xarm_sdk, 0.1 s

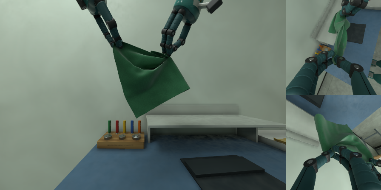R 512 -87 1259, 42 36 -83, -64 76 1, 0, tips 0 -6 146, 12 5 147, -12 5 148. L 484 74 1265, 41 -43 -80, -90 -35 -27, 0, tips 0 6 146, 12 -5 148, -12 -5 148. Base. Head 0 0. Camera 198 0 1109, 100 0 0, 0 -100 0
right.set_servo_cartesian([512.0, -87.0, 1259.0, 179.2, 33.7, -140.3])
right.set_gripper_position(0)
right.move_thumb(0.0, -6.4, 146.5)
right.move_index(11.5, 5.4, 147.3)
right.move_middle(-11.5, 5.2, 147.7)
left.set_servo_cartesian([484.1, 74.2, 1265.3, -161.6, -32.1, -78.8])
left.set_gripper_position(0)
left.move_thumb(0.0, 6.1, 146.0)
left.move_index(11.5, -5.2, 147.9)
left.move_middle(-11.5, -4.9, 147.6)
base.move(0.0, 0.0, 0.0)
head.move(0.0, -0.1)

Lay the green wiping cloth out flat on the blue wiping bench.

right.set_servo_cartesian([511.9, -87.0, 1257.0, 179.2, 33.7, -139.8])
right.move_thumb(0.0, 11.4, 137.7)
right.move_index(11.5, -8.2, 140.6)
right.move_middle(-11.5, -9.5, 140.8)
left.set_servo_cartesian([483.9, 75.8, 1266.2, -161.2, -30.9, -78.6])
left.move_thumb(0.0, -11.4, 136.8)
left.move_index(11.5, 10.1, 140.6)
left.move_middle(-11.5, 9.1, 140.6)
base.move(0.0, 0.1, 0.0)
head.move(0.0, 0.0)
